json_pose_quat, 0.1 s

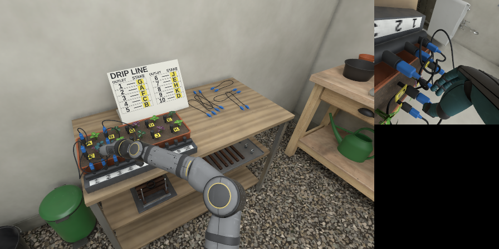R 681 126 985, 94 0 -34, 0 100 0, 25, tips 13 20 104, 18 58 106, 3 58 105. Base. Camera 31 66 1544, 71 -32 -63, -40 -91 0
{"arm": {"position": [0.681, 0.126, 0.985], "rotation": [0.573, 0.000, 0.819, -0.002], "gripper": 0.025, "thumb": [0.013, 0.020, 0.104], "index": [0.018, 0.058, 0.106], "middle": [0.003, 0.058, 0.105]}, "base": [0.000, 0.000, 0.000]}

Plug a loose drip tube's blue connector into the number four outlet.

{"arm": {"position": [0.649, 0.126, 1.030], "rotation": [0.573, -0.001, 0.819, -0.002], "index": [0.018, 0.057, 0.106]}}
